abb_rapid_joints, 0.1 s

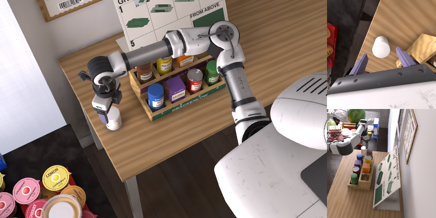R joints 26 104 -88 104 -76 88 41, 678 226 930, 0 0 -100, 60 -80 0, 81. Torso joints 586. Base. Camera 71 437 2067, 39 -27 -88, -57 -82 0
MoveAbsJ [25.6,104.0,-88.3,103.5,-76.0,88.5,41.1], vmax, fine, tool0;
g_MoveTo 80.8;
Set_torso [586.3];
Set_base [0.0,0.0,0.0];

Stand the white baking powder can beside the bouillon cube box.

MoveAbsJ [25.4,102.5,-90.2,104.1,-77.8,86.9,41.5], vmax, fine, tool0;
g_MoveTo 77.7;
Set_base [-0.1,0.0,0.0];
